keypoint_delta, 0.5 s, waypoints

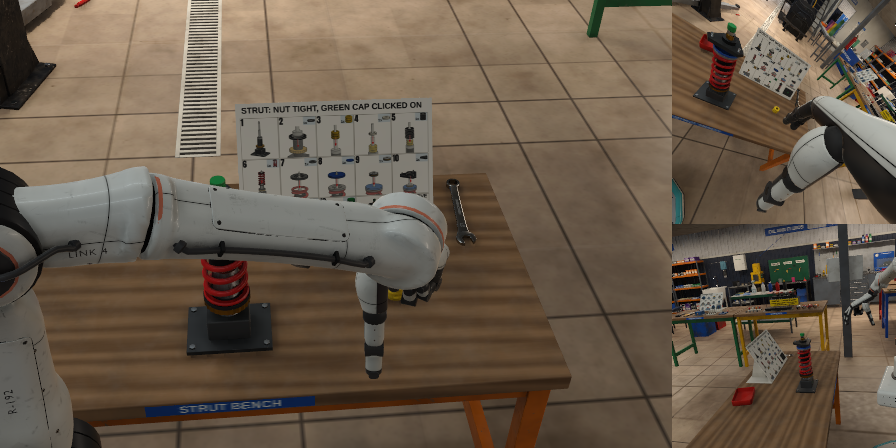R 80 816 802, 0 100 0, 14 0 99, 136, tips 21 -16 175, 34 149 177, 9 149 178, -14 57 93, -30 55 85. Base. Camera 1861, 1 63 78, 100 -2 0

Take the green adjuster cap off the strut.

R499500503500500499500501499t500500500i500500500m500500500r500500500l500500500 B607537500
